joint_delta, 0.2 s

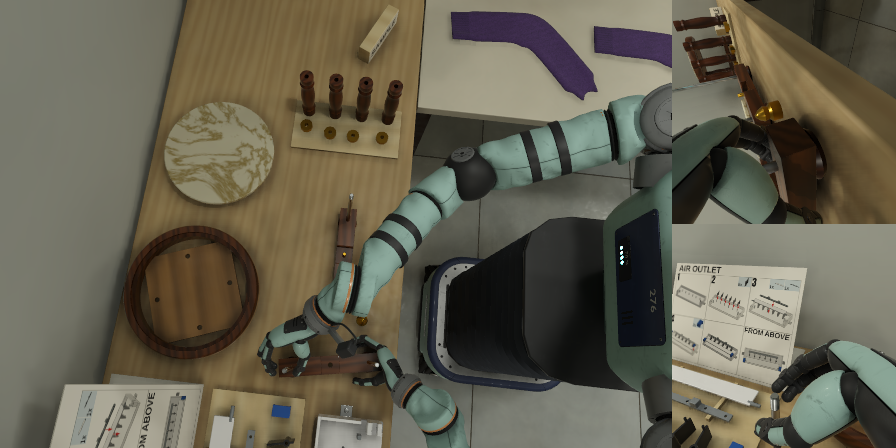R joints 73 3 -44 59 49 -55 90, 612 188 976, 0 71 -71, 100 0 0, 26, tips 13 20 105, 18 58 105, 4 59 105. L joints 49 62 -82 113 -12 -38 38, 482 168 803, 78 14 -61, -17 98 0, 54, tips 13 -6 105, 18 -73 105, 3 -73 105. Torso joints 253. Base. Camera 543 150 1841, 1 -25 -97, -99 -11 2

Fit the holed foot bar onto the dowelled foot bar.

R500500500499500500500499t500500499i499500500m500499500 L500500500500500500500501t500501499i500500500m500500500 B500500500
